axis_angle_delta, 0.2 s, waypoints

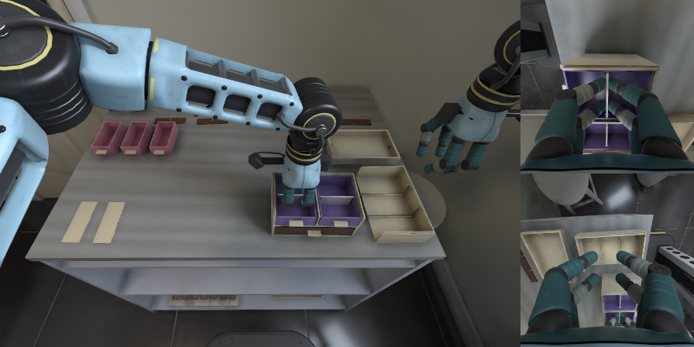R 435 -338 167, 0 1 -100, -100 4 1, 24, tips 19 -20 131, 19 20 131, -19 20 131, -19 -20 131. L 403 -73 88, 0 0 -100, 100 -2 0, 0, tips 19 7 130, 19 -7 130, -19 -7 130, -19 7 130. Base. Head 0 53. Camera 128 -2 528, 60 0 -80, 0 -100 0

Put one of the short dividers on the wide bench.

right position: 0.0 0.0 0.0; gripper: 2.4; thumb: 0.0 -0.1 0.0; index: 0.0 0.1 -0.1; middle: 0.0 0.0 0.0; ring: 0.0 0.0 0.0
left position: 0.0 0.0 0.7; gripper: 0.0; thumb: 0.0 -1.1 -0.5; index: 0.0 1.7 -0.9; middle: 0.0 1.8 -0.9; ring: 0.0 -1.7 -0.9
base: 0.0 0.0 0.0
